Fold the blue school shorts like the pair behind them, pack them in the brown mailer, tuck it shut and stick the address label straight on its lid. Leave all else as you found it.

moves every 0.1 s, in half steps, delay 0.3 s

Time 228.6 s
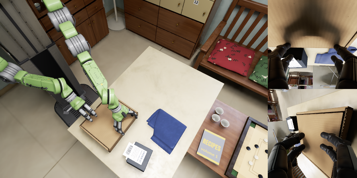C559 R433715331558569457445573541037t518475646i518528647m482527647r482474646e323671380 L487726325533591473561502579113t517564647i518436647m482437647r482563647e425641400

R493474492497500496500t500506499i500491498m500491498r500509498 L473524526
R493474492496500495500t500497502i500504502m500505502r500496503 L472524528
R495474493496500495500r500496502 L471522530
R499476493496500495500i500505502 L469522529
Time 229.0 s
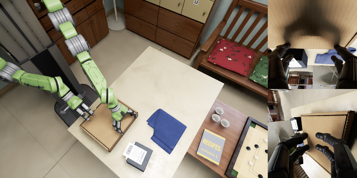C559 R432709330560567456446574540019t518482645i518517645m482517645r482483645e321671381 L485726326533590472561502579114t516565647i518435646m482437647r482563647e423643402

R501478494497500496500 L469522529
R503480495497500496500 L469522529
R503482495497502496500 L470520527
R502486496 L474520523
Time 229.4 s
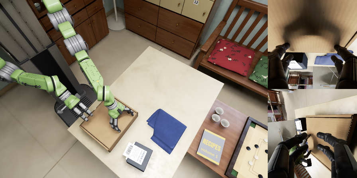C559 R431704328562564454449577537024t518480647i518520646m482520646r482480647e320670381 L481726330533590473562502579116t516565647i518434646m482437647r482563647e419647407

R503490499498500499500 L481520519
R503494499
hold
hold
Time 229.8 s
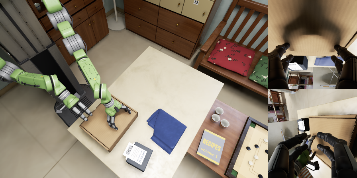C559 R432701327563562453450579537024t518480647i518520647m482521646r482480647e320670381 L476727333533590473562502579116t516565647i518434646m482437647r482563647e415650412

hold
L498508508
L506498506
L516490499501500498500
L523484492498500495500
